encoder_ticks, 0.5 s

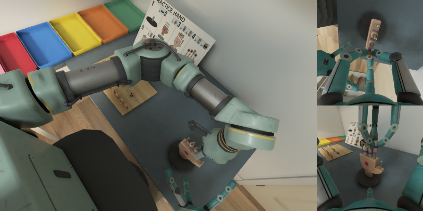R joints -26 42 -11 141 48 -12 109, 357 -147 164, 76 64 0, 56 -66 -50, 142, tips 0 -109 127, 96 55 129, -96 55 129. L joints 87 -4 -81 89 -136 123 96, 420 -118 194, 0 0 -100, 70 71 0, 11, tips 0 14 146, 12 -7 146, -11 -6 146. Torso joints 361. Base. Camera 199 -54 690, 38 29 -88, 75 -65 11
1749,2521,1926,3647,2594,1915,3283,142,0,-109,127,96,55,129,-96,55,129,3035,1999,1128,3062,499,3449,3135,11,0,14,146,12,-7,146,-11,-6,146,361,0,0,2048

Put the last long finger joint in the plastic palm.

1749,2521,1926,3647,2594,1915,3283,142,0,-109,127,95,55,129,-95,55,129,3028,2000,1124,3066,495,3444,3140,0,0,9,143,3,-1,141,-4,-4,143,361,0,0,2048
